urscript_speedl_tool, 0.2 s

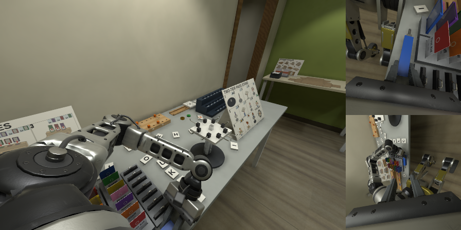R 268 142 6, -59 71 39, 59 71 -39, 36. L -15 492 189, -47 77 -43, -68 0 73, 26. Base. Head 48 29. Camera 1273, 0 49 87, 100 0 0

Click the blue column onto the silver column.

speedl(in_tool([0.000, 0.000, 0.000, 0.00, 0.00, 0.00]), a=5) # right
rq_move(172) # right
speedl(in_tool([0.007, 0.000, -0.009, 0.00, 0.00, 0.00]), a=5) # left
rq_move(255) # left
set_base([0.000, 0.000, 0.00])
set_head([0.00, 0.00])
